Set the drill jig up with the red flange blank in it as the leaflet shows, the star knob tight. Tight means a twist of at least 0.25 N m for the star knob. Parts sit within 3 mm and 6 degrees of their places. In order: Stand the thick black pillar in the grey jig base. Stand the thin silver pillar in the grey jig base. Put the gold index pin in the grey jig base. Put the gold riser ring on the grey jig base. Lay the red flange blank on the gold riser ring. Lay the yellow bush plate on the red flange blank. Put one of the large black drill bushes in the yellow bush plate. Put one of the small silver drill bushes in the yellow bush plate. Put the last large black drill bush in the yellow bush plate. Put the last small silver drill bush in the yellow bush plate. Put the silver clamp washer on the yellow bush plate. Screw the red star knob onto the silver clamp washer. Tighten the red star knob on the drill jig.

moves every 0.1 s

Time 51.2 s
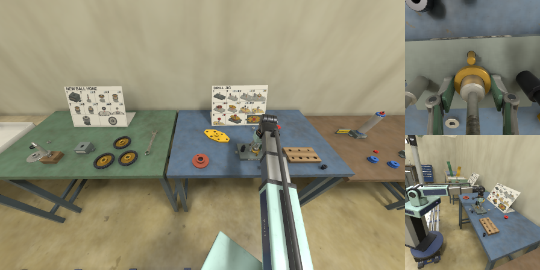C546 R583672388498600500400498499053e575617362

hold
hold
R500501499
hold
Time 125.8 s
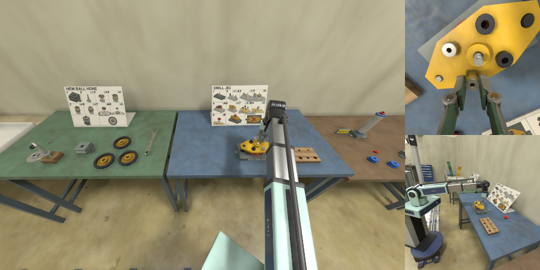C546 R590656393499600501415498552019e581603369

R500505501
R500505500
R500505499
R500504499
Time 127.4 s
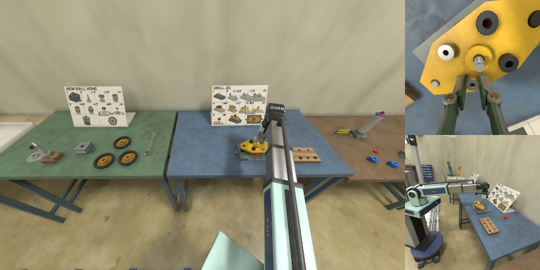C546 R590660393499600501415498552019e581606369

hold
R500500500500500500500
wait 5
R499500499500500500515
hold
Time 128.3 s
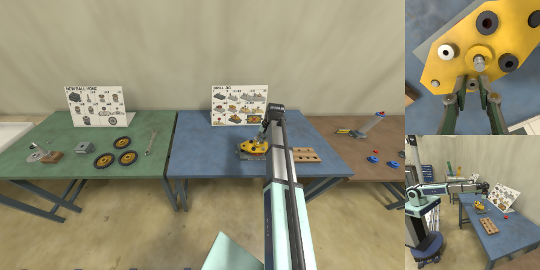C546 R590660393499600501415498552020e581606369

hold
R500500500
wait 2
R500498500
R500496500
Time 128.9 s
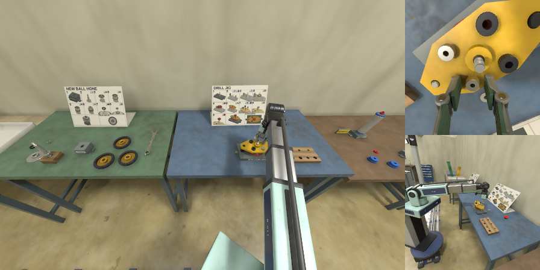C546 R590660393499600501415498552035e581606369

R500492500
R500489500
R501484501
R501480503
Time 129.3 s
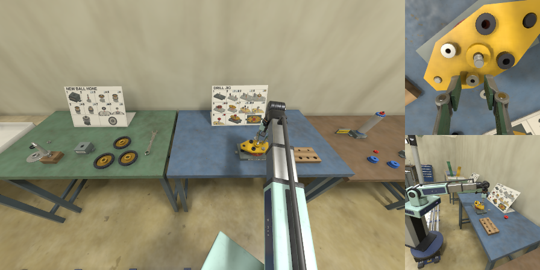C546 R590657393499600501415498552035e581603369

R502480509500498500500
R504485516499495500503
R505493522499489500500
R506500525500484500506
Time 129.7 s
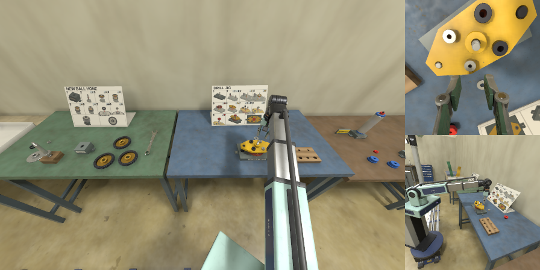C546 R591651398499600500412499547037e583598374

R506503526500481500500
R505505527500480500503
R506506528500480500500
R506507527500480500504
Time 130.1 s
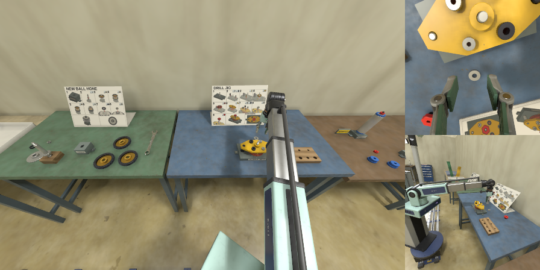C546 R593652408499600500403499525044e585599384

R506509525500480500500
R505512523500480500500
R504517518500480500500
R503522514500480500500
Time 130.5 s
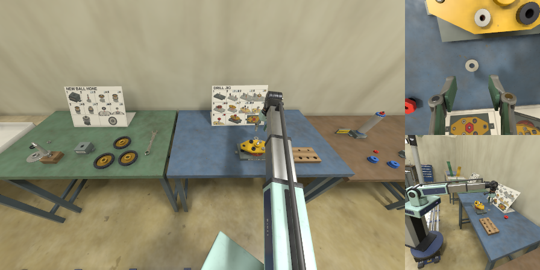C546 R595656417499600499400499501048e587603392

R501525508500480500500
R500526505501481500500
R499527502501485500500
R500527501500490500500
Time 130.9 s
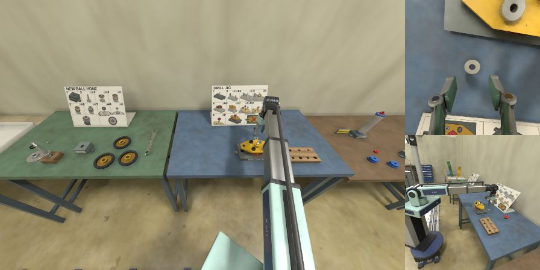C546 R595664419499600499402498480048e587611394

R500526500500494500500
R501525500
R500521499
R500516499
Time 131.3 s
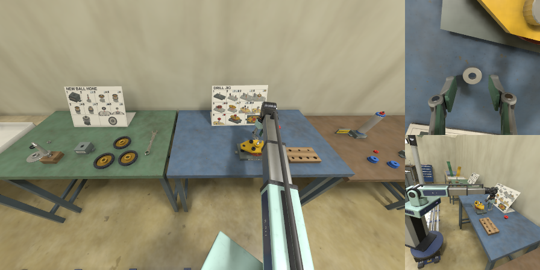C546 R595674420499600499404498473048e587618394

R499511499
R499507500
hold
R500502500
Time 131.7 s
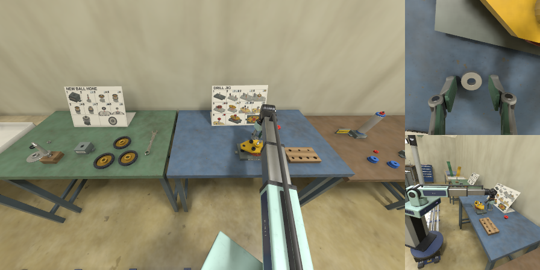C546 R595678419499600499404498473048e587621393

hold
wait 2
R501501500500500500489
R502503500500500500481
hold
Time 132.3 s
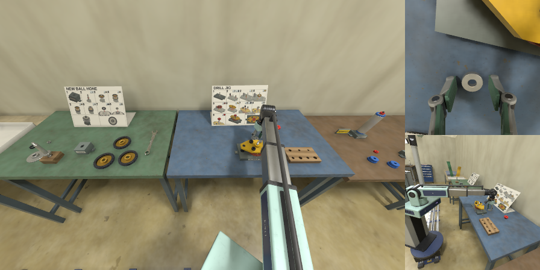C546 R595678419499600499404498473048e587622393

hold
hold
hold
hold
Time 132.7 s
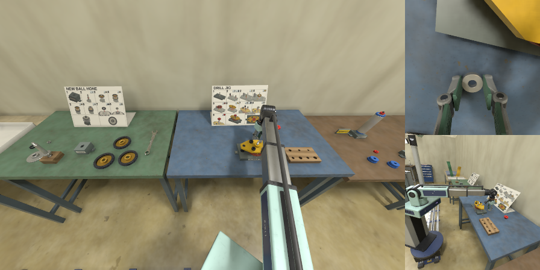C546 R595678419499600499404498473031e587622393

hold
hold
R500500500500500500490
R500500500500500500490
R500500500500500500490
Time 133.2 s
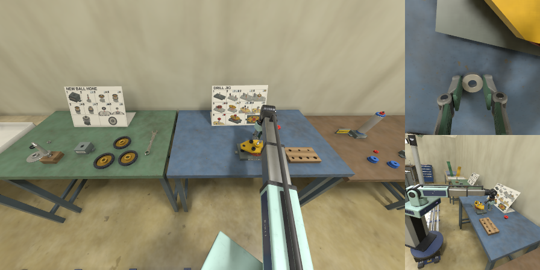C546 R595678419499600499404498473030e587622393

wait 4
R500498500
R500495500
R500488500
R500482500
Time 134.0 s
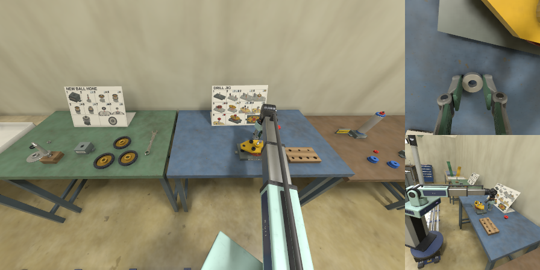C546 R595676419499600499404499473030e587620393

R500474499
R500468499
R501462499500501500500
R501459500500502500500
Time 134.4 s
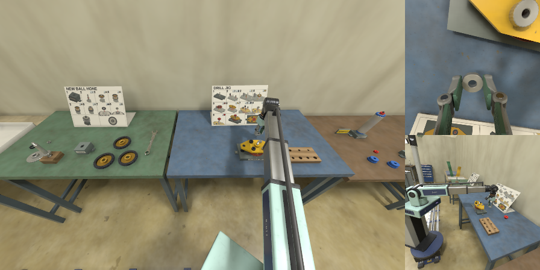C546 R595664419499600499404499473030e587611393

R501457499500504500500
R499457497500506500500
R496460490500507500500
R492465483500508500500
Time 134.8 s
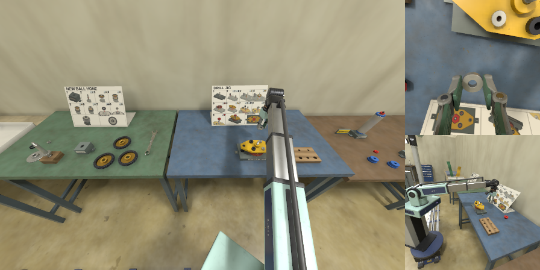C546 R595650417499600500402499480030e587598392

R489474474500508500500
R487484466500508500500
R486492462500508500500
R484497460499508500500
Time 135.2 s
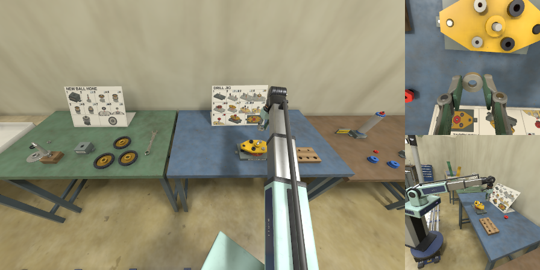C546 R590644405499600500401499490030e583592382

R483500460499508500500
R483501460500508501500
R485503463500506501500
R488506467
